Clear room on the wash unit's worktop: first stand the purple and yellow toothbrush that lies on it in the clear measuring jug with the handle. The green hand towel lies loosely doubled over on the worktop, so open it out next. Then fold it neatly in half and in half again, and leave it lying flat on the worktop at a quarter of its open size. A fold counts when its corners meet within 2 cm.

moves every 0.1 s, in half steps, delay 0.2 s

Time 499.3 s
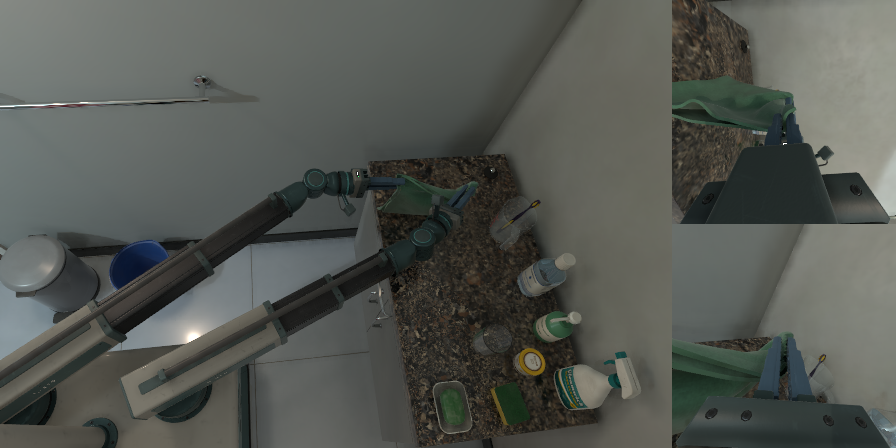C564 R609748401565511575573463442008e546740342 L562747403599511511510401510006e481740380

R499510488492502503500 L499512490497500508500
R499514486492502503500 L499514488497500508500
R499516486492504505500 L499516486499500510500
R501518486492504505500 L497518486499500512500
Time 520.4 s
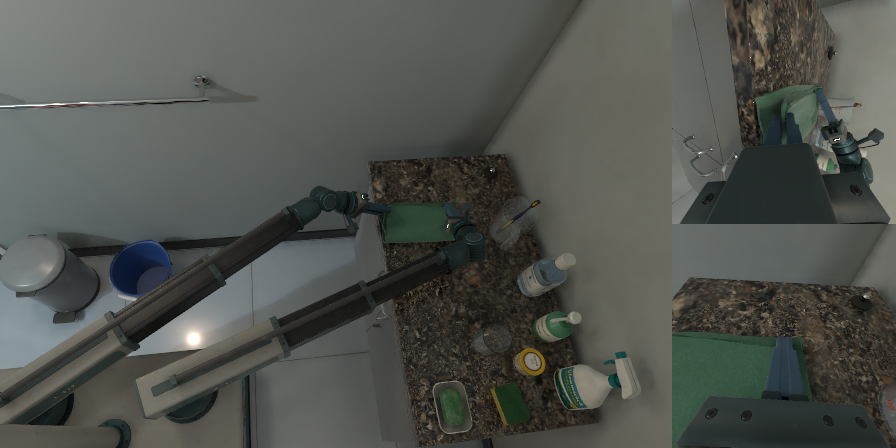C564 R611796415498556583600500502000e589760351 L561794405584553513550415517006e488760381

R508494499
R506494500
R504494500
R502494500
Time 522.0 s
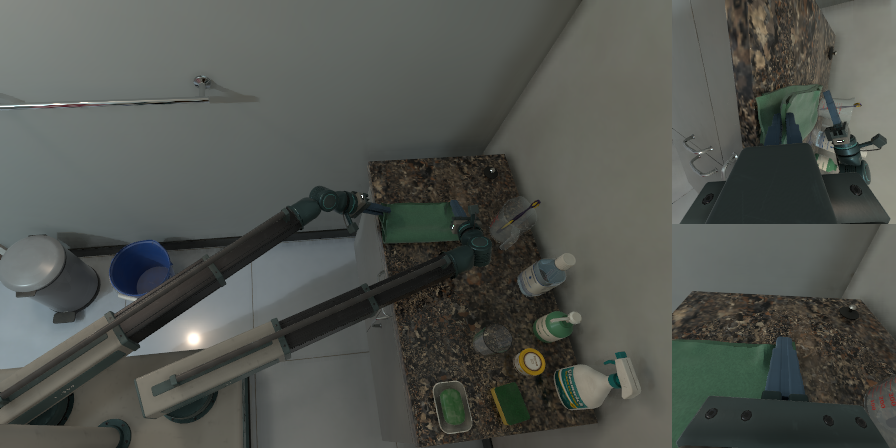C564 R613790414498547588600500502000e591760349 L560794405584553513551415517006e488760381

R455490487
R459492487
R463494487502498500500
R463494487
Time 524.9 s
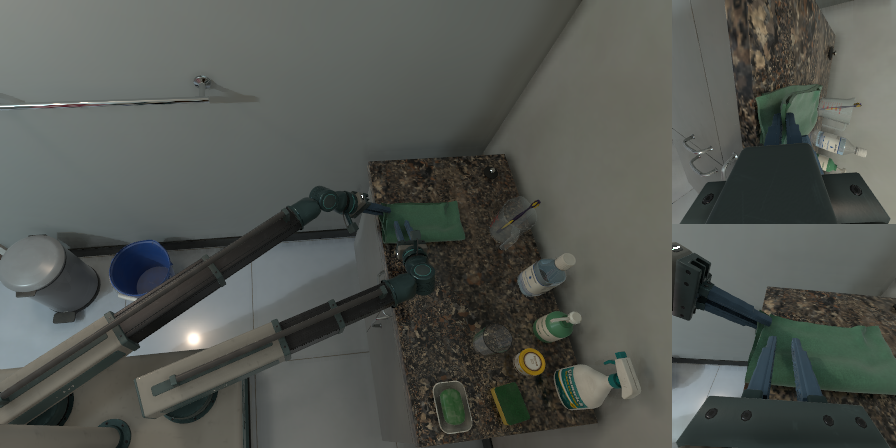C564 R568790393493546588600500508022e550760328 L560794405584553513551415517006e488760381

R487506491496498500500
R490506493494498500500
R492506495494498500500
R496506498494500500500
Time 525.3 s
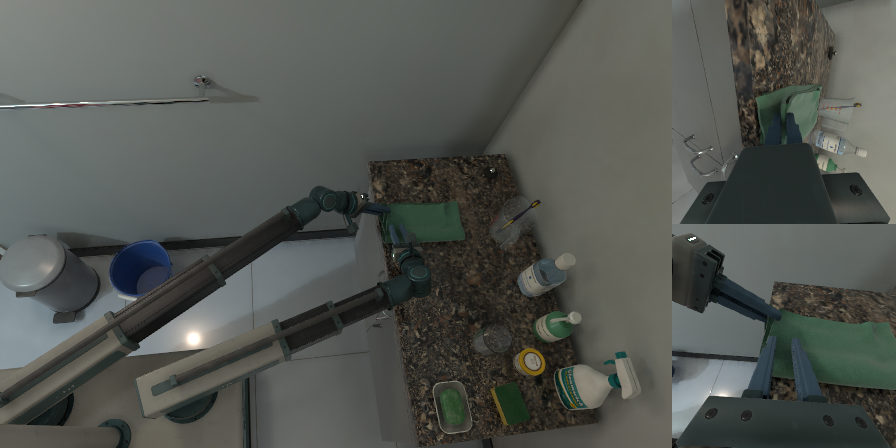C564 R565791391491549587599500510022e547760327 L560794405584553513551415517006e488760381

R496506498
R498504500496500498500
R498504500496500498500
R498504500496500500500
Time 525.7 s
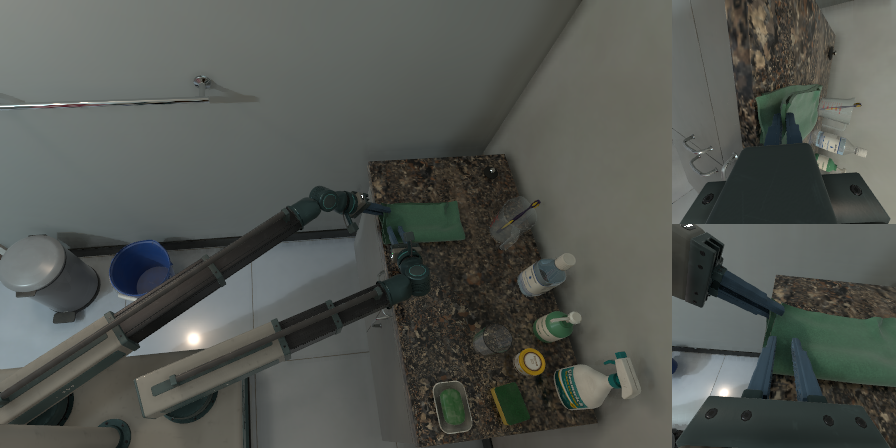C564 R564794391491553585599500510022e546760327 L560794405584553513551415517006e488760381

R498502500
R500502502498500500500
R498502500498500500500
hold
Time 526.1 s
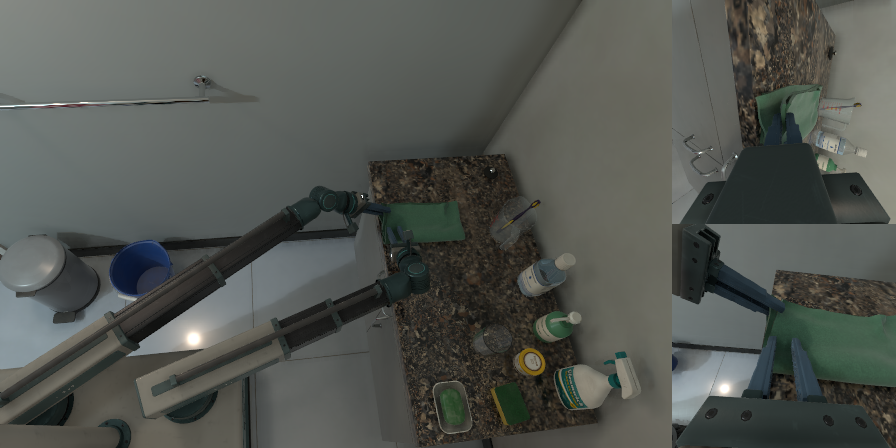C564 R564795391491555583599500511022e546760329 L560794405584553513551415517006e488760381

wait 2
L500496500
R500496498500500500500
R500498500
L498496502
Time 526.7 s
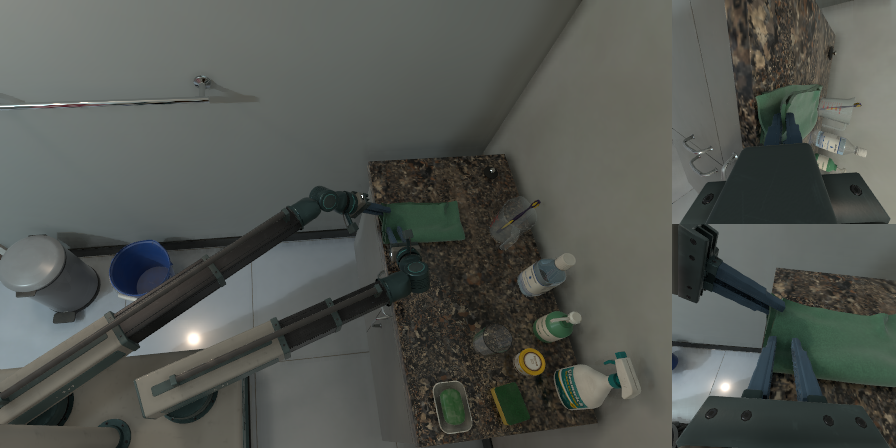C564 R564796392491556582599500511022e546760329 L561794405584553513550415517006e488760381

hold
hold
R498496498
L500496500
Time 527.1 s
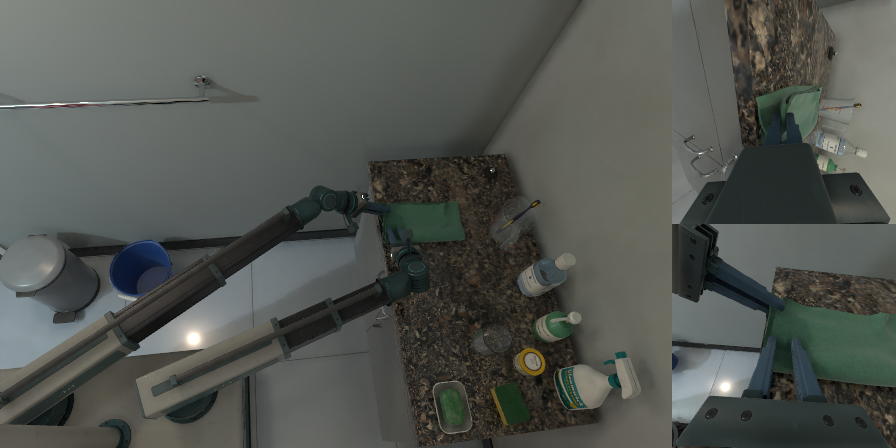C564 R564796392491556582599500511022e546760330 L561794405584553513551415517006e488760381

hold
L500496498500500500497
L498494498
hold
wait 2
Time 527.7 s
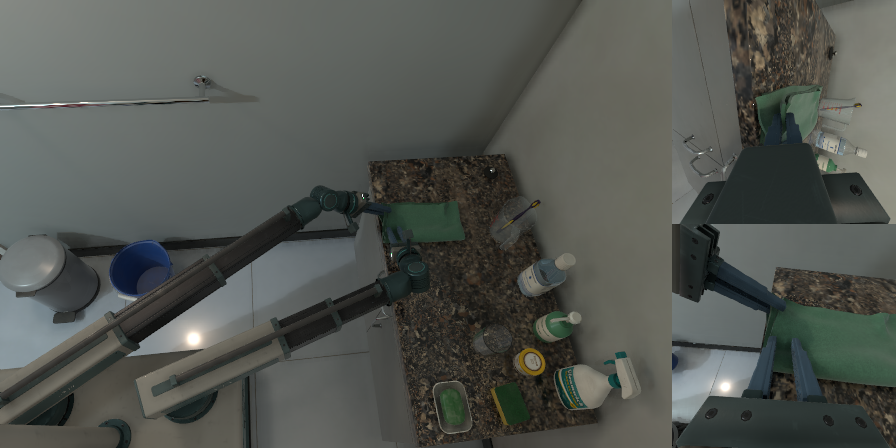C564 R564796392491556582599500511022e546760329 L561794405584553513551415517006e488760381

hold
L498496500500500500504
hold
L498494500500500500508
hold
L498494498500500500511
hold
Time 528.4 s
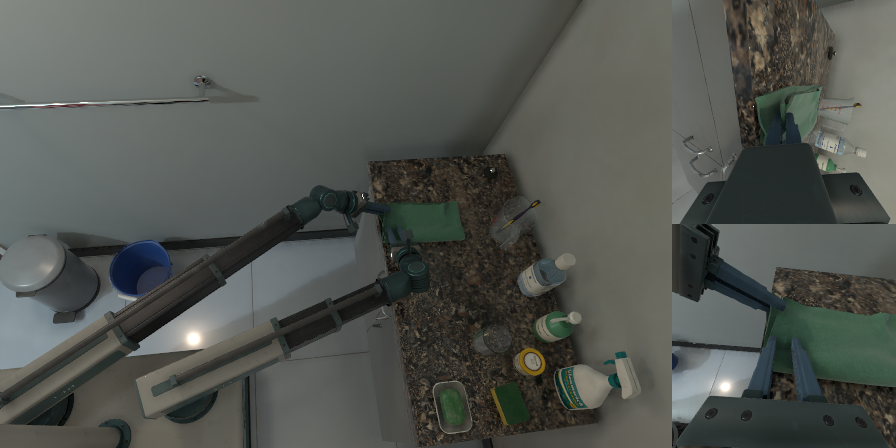C564 R564796392491556582599500511022e546760329 L561794406584552513550415517012e488760382

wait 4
L498494500
L494492500500500498500
L488490499
L484488499502498496500
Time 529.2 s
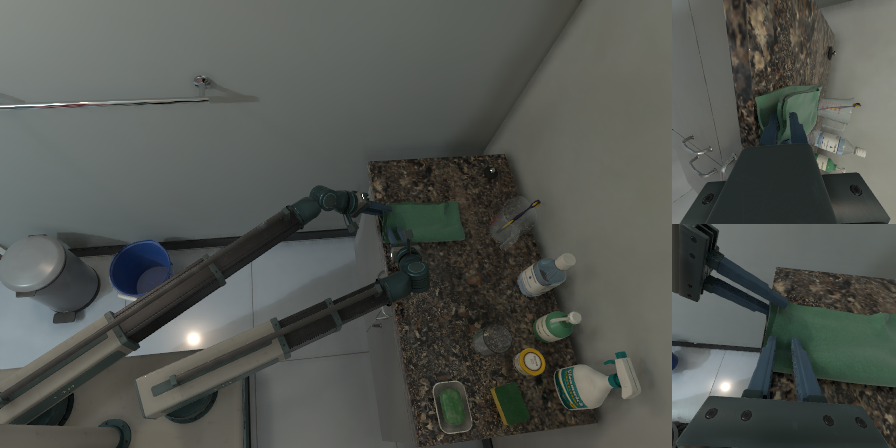C564 R564796392491556582599500511022e546760329 L561794405584552513550415517016e488760382

L484488499
L482488497500498496500
L482488499500498496500
L482488497
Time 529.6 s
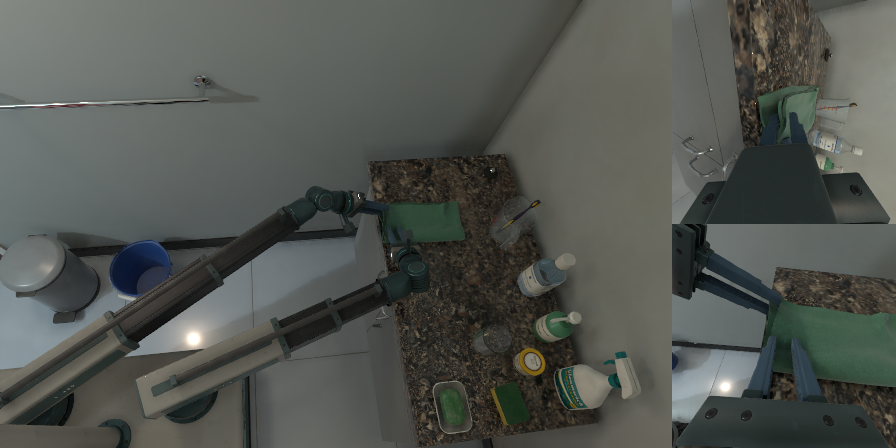C564 R564796392491556582599500511022e546760329 L558792406585550514548414517016e485760381

L482490497500498498500
L484492499500496498500
L484492501500496498500
L486492501500496498500
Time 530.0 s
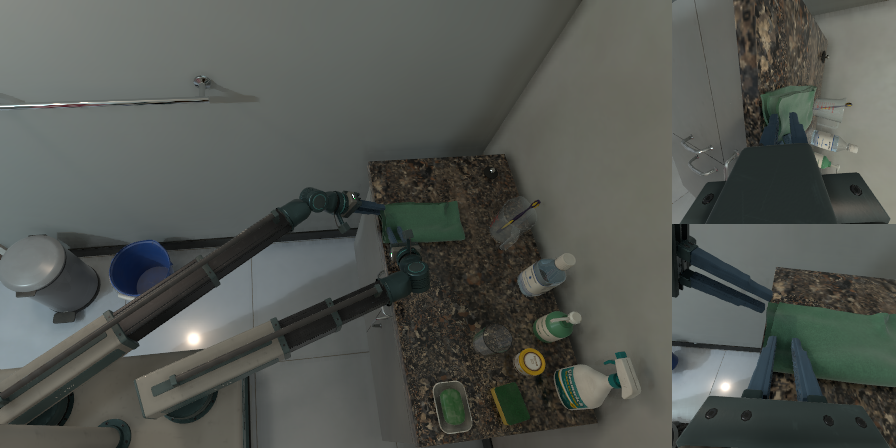C564 R564796392491556582599500511022e546760329 L554791405586548516546413517015e481760380

L486492501500494498500
L486494501500494500500
L486494501500494500500
hold
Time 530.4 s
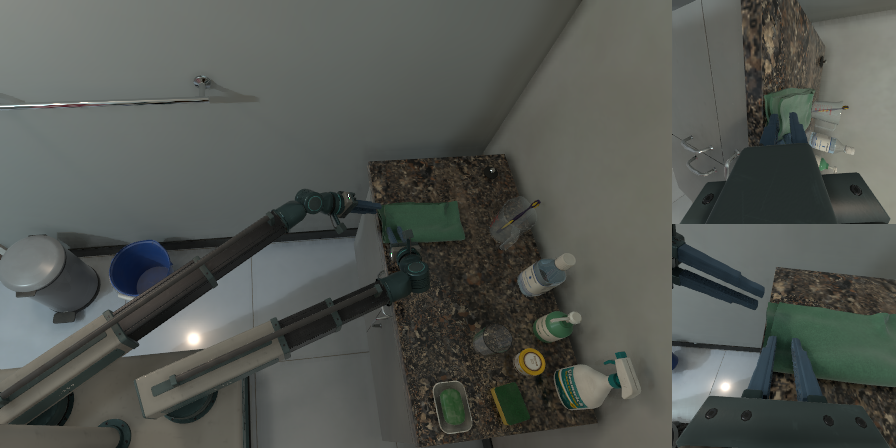C564 R564796392491556582599500511022e546760329 L551790406586547519544412519015e478760378

hold
L498496500
hold
hold
hold
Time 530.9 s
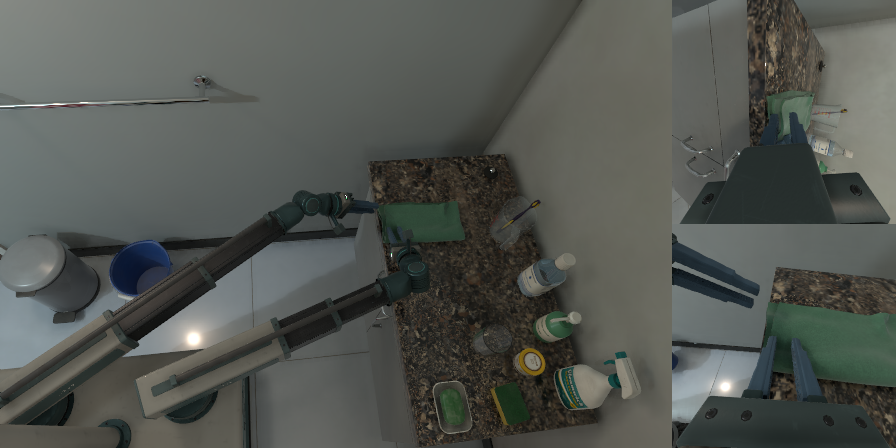C564 R564796392491556582599500511022e546760329 L550790406586547521543412520015e476760377

R498488500504500500500 L482494501502498500500
R498480500508500499500 L466494501502494500500
R498474502510502499500 L454492503500494498500
R498472502512502501500 L450492502500494498500
R500474502510502499500 L444492502500492498500
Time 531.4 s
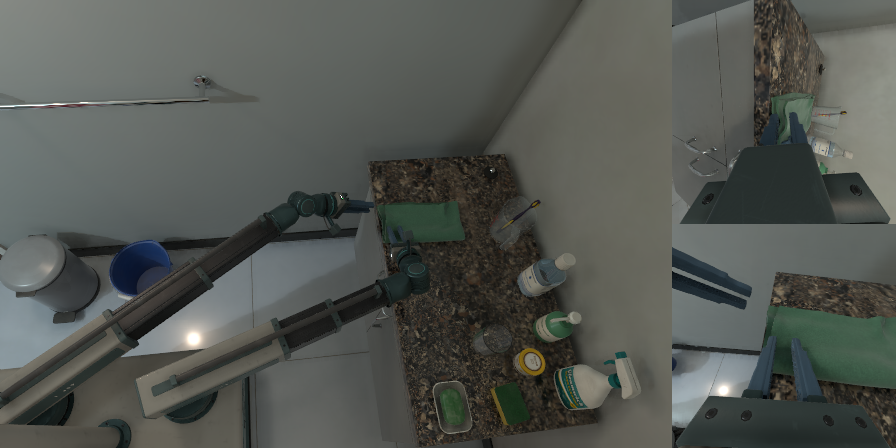C564 R564794392492553584599499510022e546760329 L545790407585547524542412521015e473760376

R502476504510504497500 L440492502500490498500
R503478508509506493500 L433494505500490500500
R507482511507510484503 L429496505500490500500
R513482517506514472500 L422496502500488500500
